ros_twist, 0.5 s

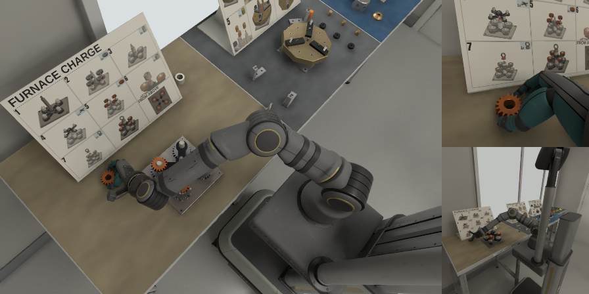R 560 381 13, 40 50 -77, 79 -62 0, 25, tips 13 13 105, 12 65 105, 5 37 61. Base. Camera 192 429 912, 21 -36 -91, -73 -68 10

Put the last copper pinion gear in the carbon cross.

twist: {linear: {x: -0.017, y: -0.040, z: 0.103}, angular: {x: 0.01, y: 0.01, z: 0.18}}
gripper: {position: 0.010}
thumb: {thumb_x: 0.000, thumb_y: 0.010, thumb_z: -0.003}
index: {index_x: 0.000, index_y: -0.008, index_z: -0.002}
middle: {middle_x: 0.000, middle_y: 0.000, middle_z: -0.006}
cmd_vel: {linear: {x: 0.000, y: 0.000}, angular: {z: 0.000}}
